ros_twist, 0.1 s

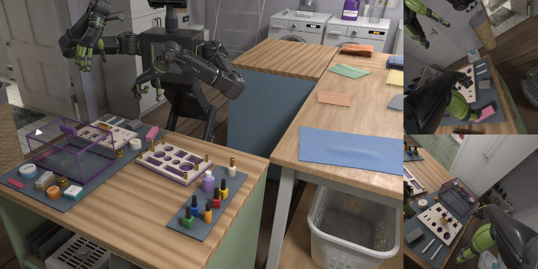R 474 -132 286, 0 0 -100, 100 0 0, 96, tips 15 -12 123, 21 106 124, 4 106 125, -13 107 122, -28 104 102. L 448 75 164, 0 0 -100, -12 99 0, 63, tips 15 -8 125, 23 -88 126, 6 -85 125, -10 -40 66, -22 -40 59. Base. Camera 1535 667 698, -82 -27 -50, -32 95 1

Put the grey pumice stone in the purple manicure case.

right_twist: {linear: {x: 0.000, y: 0.000, z: 0.000}, angular: {x: 0.00, y: 0.00, z: 0.00}}
right_gripper: {position: 0.096}
right_thumb: {thumb_x: 0.000, thumb_y: 0.000, thumb_z: 0.000}
right_index: {index_x: 0.000, index_y: 0.000, index_z: 0.000}
right_middle: {middle_x: 0.000, middle_y: 0.000, middle_z: 0.000}
right_ring: {ring_x: 0.000, ring_y: 0.000, ring_z: 0.000}
right_little: {little_x: 0.000, little_y: 0.000, little_z: 0.000}
left_twist: {linear: {x: -0.006, y: -0.114, z: -0.094}, angular: {x: 0.01, y: 0.00, z: -0.65}}
left_gripper: {position: 0.055}
left_thumb: {thumb_x: 0.005, thumb_y: -0.034, thumb_z: -0.005}
left_index: {index_x: 0.000, index_y: 0.019, index_z: 0.000}
left_middle: {middle_x: 0.000, middle_y: 0.015, middle_z: -0.005}
left_ring: {ring_x: 0.009, ring_y: 0.000, ring_z: -0.012}
left_little: {little_x: 0.001, little_y: 0.006, little_z: -0.013}
cmd_vel: {linear: {x: 0.000, y: 0.000}, angular: {z: 0.00}}
